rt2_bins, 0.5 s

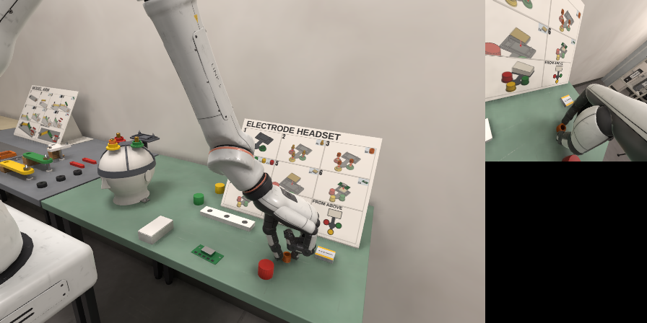R 501 -331 785, 2 -2 -100, 50 -87 3, 5, tips 21 47 177, 22 85 179, 9 62 105, -14 57 94, -30 55 85. Base. Camera -18 -454 1210, 84 41 -36, 45 -89 4

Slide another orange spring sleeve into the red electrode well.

0 127 131 147 128 128 130 255 129 134 126 129 122 126 128 128 122 128 128 122 129 129 123 128 128 128
